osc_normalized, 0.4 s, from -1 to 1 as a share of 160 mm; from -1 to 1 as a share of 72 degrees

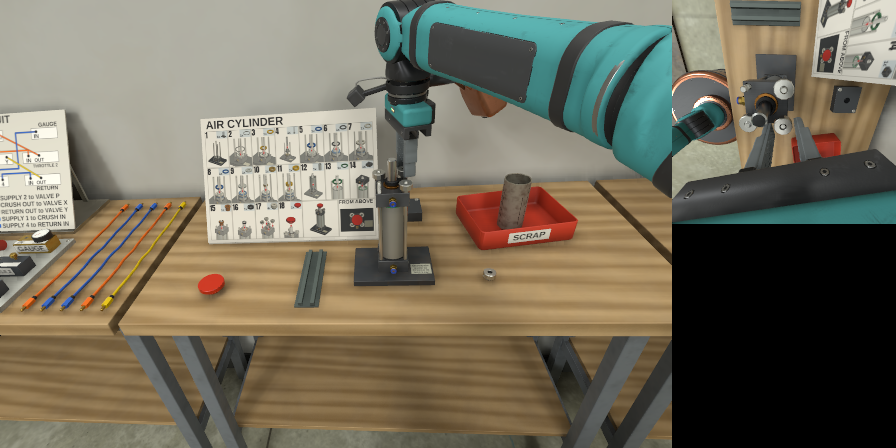R 597 106 226, 0 0 -100, 100 0 0, 28. Base. Camera -18 317 539, 83 -10 -56, -17 -98 -9

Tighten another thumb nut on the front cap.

[0.018, 0.012, -0.001, 0.003, -0.004, 0.661, 0.49, 0.000, 0.000, 0.000]
